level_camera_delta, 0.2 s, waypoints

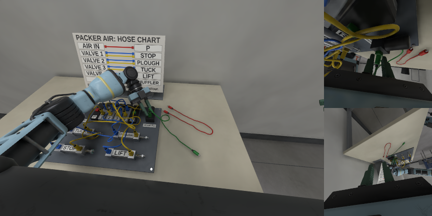R 551 270 239, -67 67 32, -43 0 -90, 25. L -70 452 352, 45 68 -58, 77 3 64, 21. Base. Head 5 50. Camera 522, 0 76 64, 100 0 0

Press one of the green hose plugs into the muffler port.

R500500500 L500500500500500500508 B500500500
